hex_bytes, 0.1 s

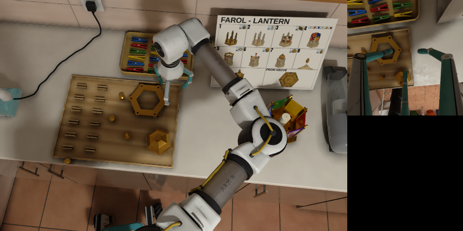R -12 1005 489, 0 100 -1, 74 -1 -68, 83, tips 0 -49 200, 41 24 200, -42 24 200. Base. Camera 2041, 0 93 36, 100 0 0

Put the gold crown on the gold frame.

7857368687FB8037B85BA8007B380083B8298017C0829801800800800
